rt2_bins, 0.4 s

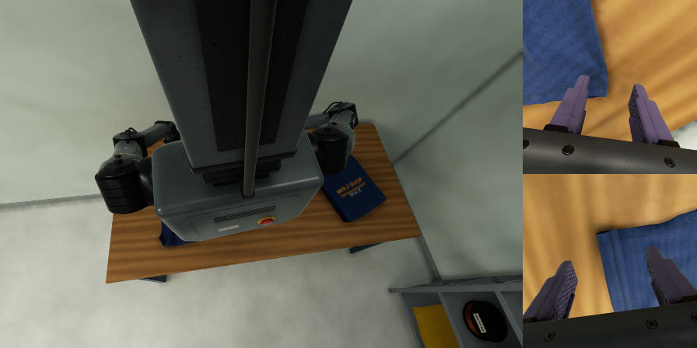R 377 -272 90, 0 0 -100, -100 -1 0, 77. L 514 218 50, 7 -1 -100, 82 57 6, 46. Base. Camera -240 43 1271, 41 -17 -89, -24 -97 8

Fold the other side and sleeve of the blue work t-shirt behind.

0 137 129 123 128 128 128 32 129 128 126 128 129 129 137 128 128 128
